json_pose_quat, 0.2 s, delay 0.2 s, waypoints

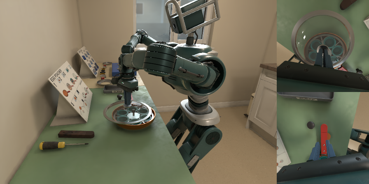R 339 -203 146, 0 0 -100, -97 -22 0, 21. L 369 107 147, 1 1 -100, 54 -84 0, 5. Base. Camera 420 859 514, -13 -91 -38, -99 14 0
{"right": {"position": [0.339, -0.203, 0.146], "rotation": [0.002, 0.782, -0.623, 0.001], "gripper": 0.021}, "left": {"position": [0.369, 0.107, 0.147], "rotation": [0.002, -0.960, -0.281, -0.006], "gripper": 0.005}, "base": [0.000, 0.000, 0.000]}

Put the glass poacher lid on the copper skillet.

{"right": {"position": [0.339, -0.202, 0.146], "rotation": [-0.002, 0.783, -0.622, -0.001]}, "left": {"position": [0.342, 0.064, 0.143], "rotation": [0.001, -0.976, -0.217, -0.002], "gripper": 0.000}}
